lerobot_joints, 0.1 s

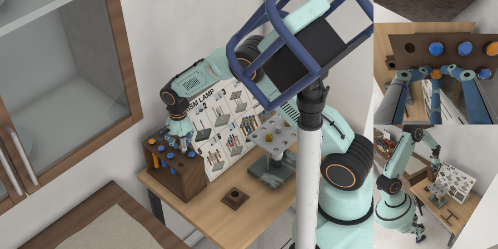R joints -20 42 89 -2 45 44, 524 196 936, 0 0 -100, 92 -39 0, 22, tips 0 -18 147, 17 10 147, -16 9 147. Torso joints 320. Base. Camera -539 819 2231, 61 -38 -70, -59 -80 -9
{"j1.pos": -20.2, "j2.pos": 41.6, "j3.pos": 89.2, "j4.pos": -1.6, "j5.pos": 45.4, "j6.pos": 44.5, "grip.pos": 15, "thumb_x.pos": 0.0, "thumb_y.pos": -17.8, "thumb_z.pos": 147.1, "index_x.pos": 17.2, "index_y.pos": 10.2, "index_z.pos": 147.1, "middle_x.pos": -16.0, "middle_y.pos": 9.4, "middle_z.pos": 147.1, "t1.pos": 319.8, "forward.pos": 0.0, "left.pos": 0.0, "turn_left.pos": 0.0}

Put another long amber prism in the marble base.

{"j1.pos": -20.2, "j2.pos": 41.5, "j3.pos": 89.3, "j4.pos": -1.6, "j5.pos": 45.5, "j6.pos": 44.5, "grip.pos": 3, "thumb_x.pos": 0.0, "thumb_y.pos": -7.8, "thumb_z.pos": 142.1, "index_x.pos": 5.2, "index_y.pos": 3.2, "index_z.pos": 140.1, "middle_x.pos": -5.0, "middle_y.pos": 3.4, "middle_z.pos": 140.1, "t1.pos": 319.8, "forward.pos": -0.1, "left.pos": 0.0, "turn_left.pos": 0.0}
